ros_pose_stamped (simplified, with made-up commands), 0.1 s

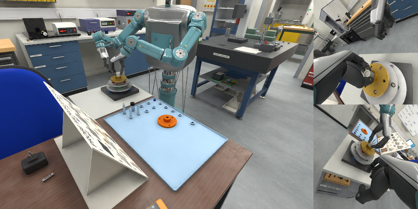R 461 -260 114, 0 1 -100, 53 85 0, 30, tips 16 16 107, 16 78 108, 6 44 74. L 521 -76 136, 0 0 -100, -62 79 0, 18, tips 15 -29 124, 24 -61 125, 6 -63 125. Base. Camera 1172 682 514, -70 -48 -53, -58 81 3
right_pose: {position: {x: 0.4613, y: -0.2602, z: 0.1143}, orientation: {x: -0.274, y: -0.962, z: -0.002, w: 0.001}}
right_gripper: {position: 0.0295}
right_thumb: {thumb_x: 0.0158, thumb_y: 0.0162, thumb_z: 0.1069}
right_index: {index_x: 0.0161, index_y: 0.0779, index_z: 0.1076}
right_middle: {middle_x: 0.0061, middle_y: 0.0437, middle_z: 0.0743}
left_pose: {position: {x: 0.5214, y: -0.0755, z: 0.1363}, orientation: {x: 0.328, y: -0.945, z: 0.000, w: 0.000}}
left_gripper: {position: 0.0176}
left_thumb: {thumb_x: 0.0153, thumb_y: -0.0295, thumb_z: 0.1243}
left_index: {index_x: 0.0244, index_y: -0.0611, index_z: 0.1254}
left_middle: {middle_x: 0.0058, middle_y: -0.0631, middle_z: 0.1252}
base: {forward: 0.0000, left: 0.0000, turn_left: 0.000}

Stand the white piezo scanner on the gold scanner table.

right_gripper: {position: 0.0298}
right_thumb: {thumb_x: 0.0157, thumb_y: 0.0162, thumb_z: 0.1069}
right_index: {index_x: 0.0161, index_y: 0.0778, index_z: 0.1077}
right_middle: {middle_x: 0.0062, middle_y: 0.0437, middle_z: 0.0744}
left_pose: {position: {x: 0.5214, y: -0.0756, z: 0.1360}, orientation: {x: 0.328, y: -0.945, z: 0.000, w: 0.001}}
left_gripper: {position: 0.0111}
left_thumb: {thumb_x: 0.0159, thumb_y: -0.0310, thumb_z: 0.1239}
left_index: {index_x: 0.0239, index_y: -0.0607, index_z: 0.1249}
left_middle: {middle_x: 0.0058, middle_y: -0.0626, middle_z: 0.1247}
